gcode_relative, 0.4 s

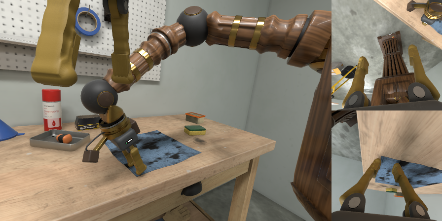R 459 -243 29, -30 -36 -88, 77 -64 0, 30. L 430 -16 264, 0 0 -100, 0 -100 0, 100. Camera 330 146 265, 15 -97 -20, -98 -17 9

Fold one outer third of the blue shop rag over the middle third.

T1 G91 G1 X3.9 Y-4.2 Z-7.9 A0.4 B0.0 C0.0 S12.6
